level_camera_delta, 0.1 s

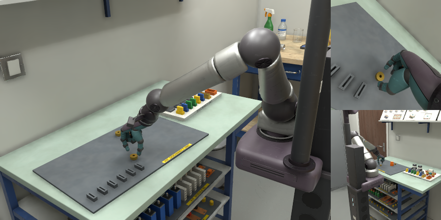R -139 607 1004, 0 100 1, -81 0 59, 23, tips 15 20 124, 15 73 126, 7 43 74, -10 41 66, -22 39 60. Base. Camera 654, -2 41 91, 100 4 0

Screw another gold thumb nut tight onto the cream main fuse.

R501514500500500500499t500500500i500500500m500500500r500500500l500500500 B500500500
